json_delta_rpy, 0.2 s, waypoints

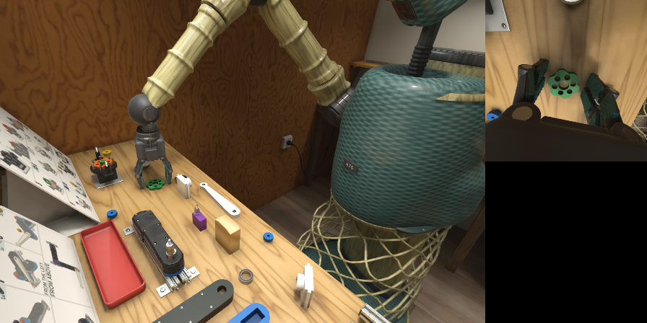R 781 -235 19, 0 -1 -100, -100 2 0, 70. Base. Camera 814 501 485, -37 -79 -49, -92 40 4

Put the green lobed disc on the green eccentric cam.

{"arm": {"rotation": {"roll": 0.0, "pitch": -0.1, "yaw": 0.0}, "grip": 0.42}, "base": {"forward": -0.1, "left": 0.0, "turn_left": 0.0}}
